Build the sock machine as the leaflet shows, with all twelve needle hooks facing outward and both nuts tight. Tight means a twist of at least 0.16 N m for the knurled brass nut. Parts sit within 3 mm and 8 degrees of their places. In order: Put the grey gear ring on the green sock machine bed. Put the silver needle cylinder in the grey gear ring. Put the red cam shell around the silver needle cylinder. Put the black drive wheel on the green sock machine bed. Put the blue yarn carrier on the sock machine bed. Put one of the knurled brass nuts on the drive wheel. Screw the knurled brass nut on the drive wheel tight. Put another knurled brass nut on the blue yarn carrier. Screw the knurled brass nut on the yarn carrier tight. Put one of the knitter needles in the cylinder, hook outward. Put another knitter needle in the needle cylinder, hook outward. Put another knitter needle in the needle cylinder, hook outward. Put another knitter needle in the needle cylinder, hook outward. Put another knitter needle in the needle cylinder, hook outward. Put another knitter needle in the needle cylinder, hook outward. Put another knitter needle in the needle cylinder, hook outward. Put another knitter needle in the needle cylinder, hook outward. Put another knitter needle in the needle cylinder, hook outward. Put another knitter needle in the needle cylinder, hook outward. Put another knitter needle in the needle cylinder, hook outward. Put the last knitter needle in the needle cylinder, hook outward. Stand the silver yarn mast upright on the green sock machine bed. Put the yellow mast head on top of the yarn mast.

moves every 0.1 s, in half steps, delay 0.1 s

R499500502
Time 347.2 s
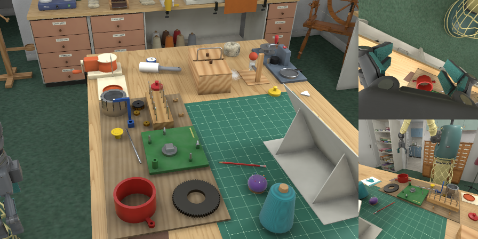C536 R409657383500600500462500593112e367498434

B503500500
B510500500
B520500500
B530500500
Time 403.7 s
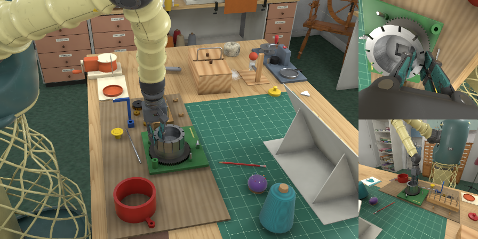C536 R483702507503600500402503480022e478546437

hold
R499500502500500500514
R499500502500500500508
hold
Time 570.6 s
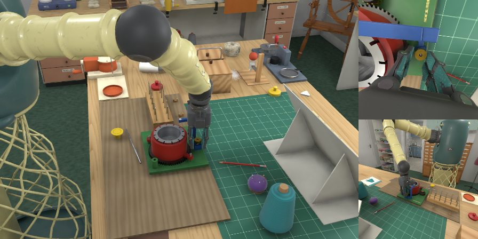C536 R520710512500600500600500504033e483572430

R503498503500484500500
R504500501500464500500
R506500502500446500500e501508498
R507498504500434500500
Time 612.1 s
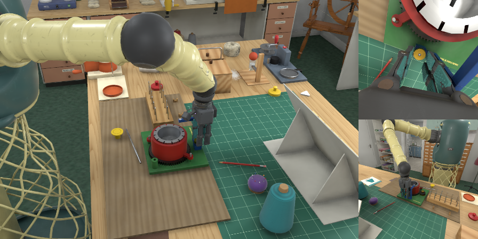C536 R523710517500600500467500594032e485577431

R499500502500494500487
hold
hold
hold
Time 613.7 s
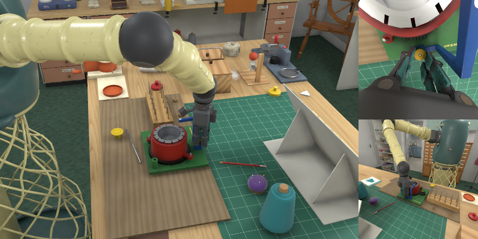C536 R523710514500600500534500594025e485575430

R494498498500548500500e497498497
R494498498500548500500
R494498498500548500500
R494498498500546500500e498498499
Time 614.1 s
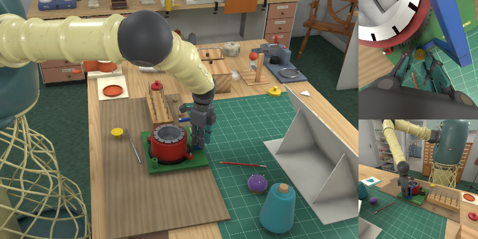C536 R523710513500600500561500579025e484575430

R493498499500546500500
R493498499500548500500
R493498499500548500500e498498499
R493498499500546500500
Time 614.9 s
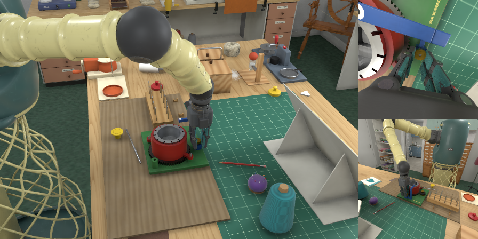C536 R521710512500600500598500520025e484573430

R493498502500524500500
R495498503500512500500
R496498502500504500500
hold
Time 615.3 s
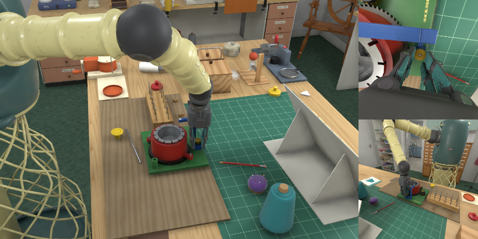C536 R520710512500600500600500504025e484571430

hold
R497498503500498500515
R497498503500498500508
hold
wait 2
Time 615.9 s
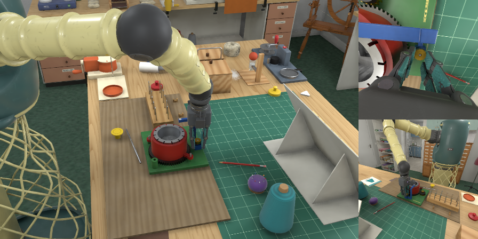C536 R520710512500600500600500504027e484571431

hold
R500500500500490500500e498506493
R503500500500474500500
R504500501500456500500
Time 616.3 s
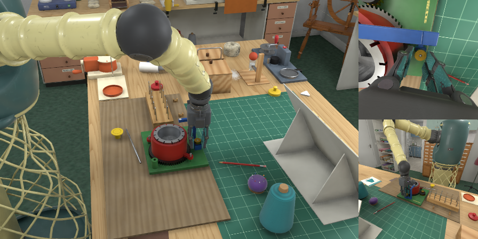C536 R520710512500600500600500510033e484572430

R507498504500440500500e501508498
R507498504500430500500
R507500504500426500500e501510498
R508500507500426500500
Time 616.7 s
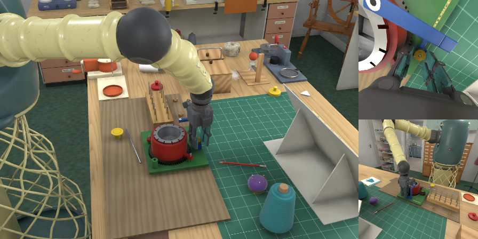C536 R521710513500600500585500553033e484574430

R506500508500426500500e504510501
R505498510500426500500
R503500508500424500500e503508503
R502500510500426500500
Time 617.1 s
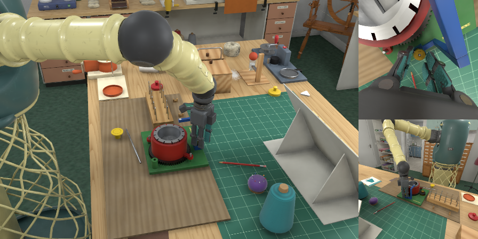C536 R523710514500600500544500590033e485575430

R502498510500426500500e502508501
R501498511500426500500
R498500509500426500500e502506501
R498498509500434500500
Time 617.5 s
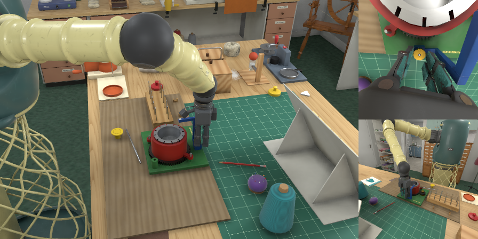C536 R523710516499600500489500599033e485577431

R499498507500452500500
R500498506500472500500
R497498503500488500500
R499500502500496500486
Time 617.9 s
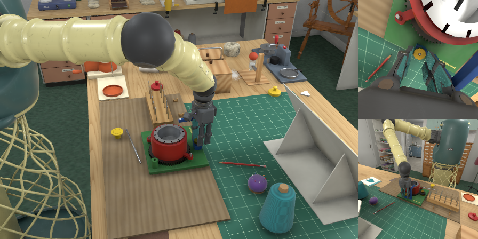C536 R523710517499600500459500591033e485576432

hold
hold
hold
R499498502501508498500e498506493
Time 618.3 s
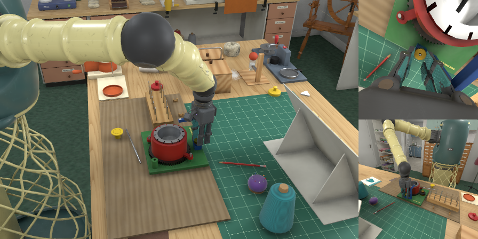C536 R523710517499600499458500591026e485576432

R499498502501518498500
R498500499500528500500
R498500499500540500500
R497498497500546500500e497500495
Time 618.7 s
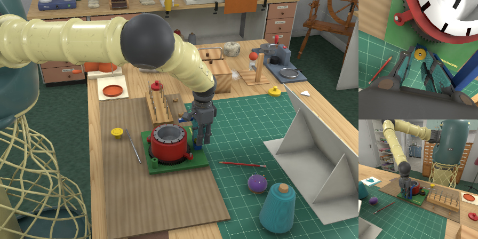C536 R523710516500600500473500596026e485576431

R497498497500548500500
R497500497502548501500
R497500497500548500500
R495500496500548500500e498498496
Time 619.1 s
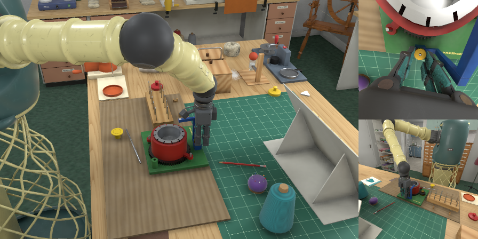C536 R524710515500600500507500600026e485575431

R494500498500548500500
R494500498500548500500e498500496
R494500498500550500500
R494500498500550500500
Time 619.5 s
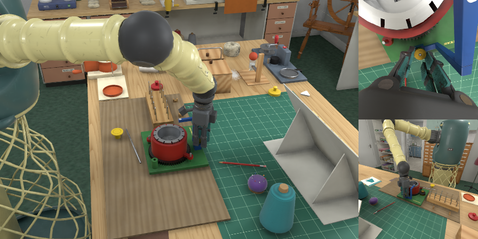C536 R523710514500600500542500591026e484575430

R493498499500548500500e498498496
R493498499500548500500
R493500499502548501500
R493500499502548501500
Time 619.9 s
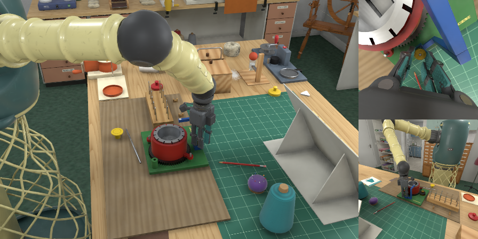C536 R523710513500600499568500574026e484574430

R492498501500548500500e500498497
R492498501500548500500
R492500501502548501500
R490498502502548501500
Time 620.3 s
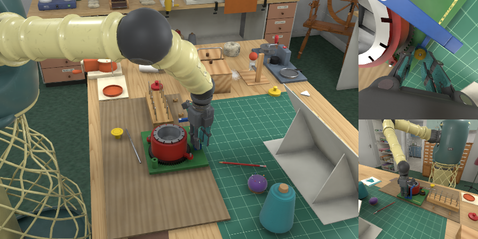C536 R522710512500600500589500545026e484573430

R490498502500548500500e498498499
R492500503500542500500
R492500503500532500500
R495498503500520500500
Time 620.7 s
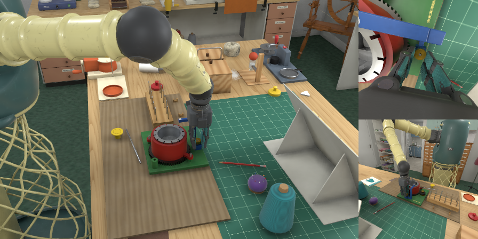C536 R520710512500600500599500513026e484572430

hold
R496500505
hold
hold
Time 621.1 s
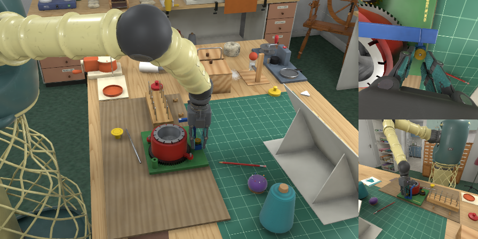C536 R520710512500600500600500504026e484572430

hold
R496500505502500501514
R496500505502500501506
hold
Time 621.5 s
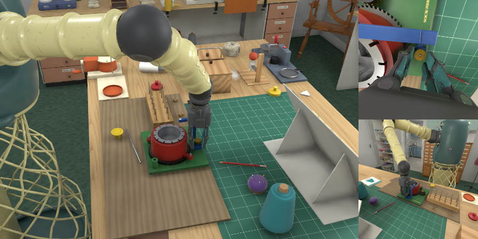C536 R520710512500600500600500504039e484572430

hold
R500500500500498500500
R502500501500484500500
R504498501500464500500e498506496
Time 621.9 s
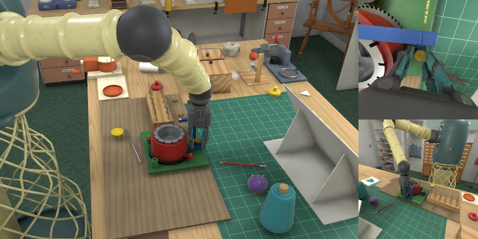C536 R520710512499600500600501506032e484572430

R506498502500446500500
R506500502500432500500e500508497
R507500504500426500500
R507500504500426500500e501510498
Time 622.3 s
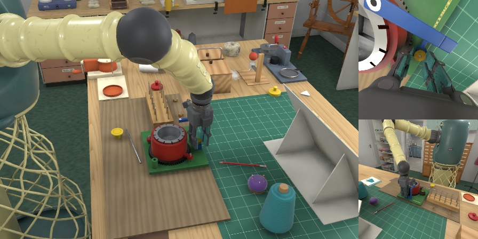C536 R521710513499600500584501554032e484574430

R508498507500426500500
R506500508501426498500e503508500
R505498510501426498500
R502500510500426500500e503508503
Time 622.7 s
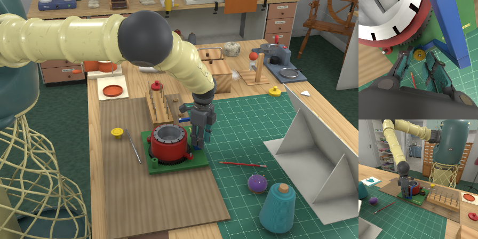C536 R523710514500600500543500590032e484575430

R501500511500426500500
R501500508500426500500e502508501
R499498510500426500500
R498500509500430500500e503506503
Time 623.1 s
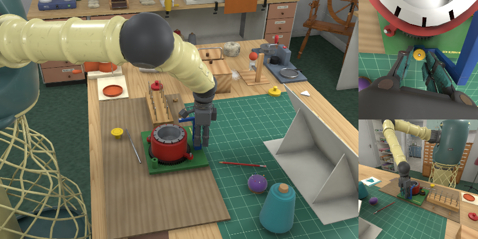C536 R523710516499600500496500600032e485576431

R499498510500442500500
R498498506500460500500
R499498504500480500500
R499498502500494500487
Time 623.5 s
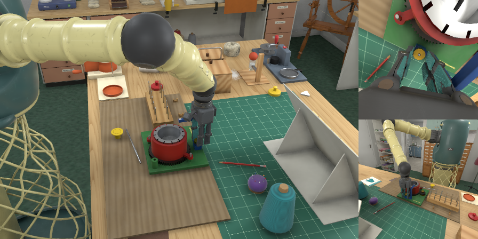C536 R523710517499600500459500591032e485577432

hold
hold
hold
R499500504501502498500
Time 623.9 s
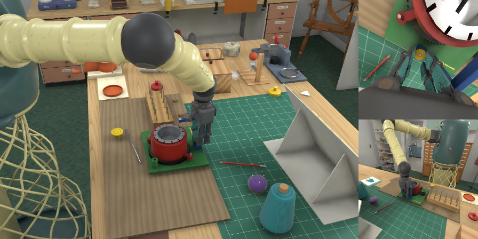C536 R523710517499600499458500591025e485576432

R499500502501512498500e498506496
R499500502500524500500
R500500500500534500500
R500500500500544500500e500498497
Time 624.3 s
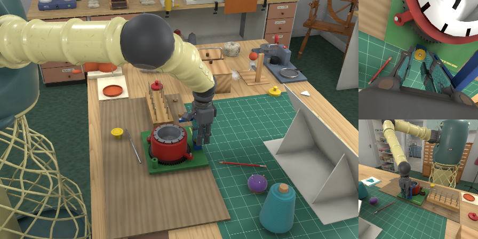C536 R523710516500600500472500596025e485576431

R500500497500548500500
R500500497500548500500
R497500497500550500500e497498497
R497500497500550500500
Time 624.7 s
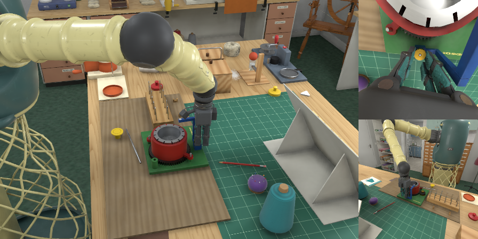C536 R523710515499600500503500600025e485576431

R497500497500548500500
R497500497500548500500e500498497
R496500499500548500500
R494500498500548500500
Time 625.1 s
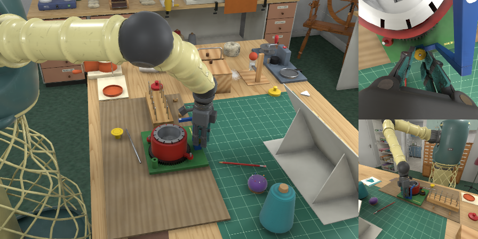C536 R523710514500600500538500593025e485575430

R494500498500550500500e497498497
R494500498500550500500
R494500498500548500500
R493500499500548500500e500496500
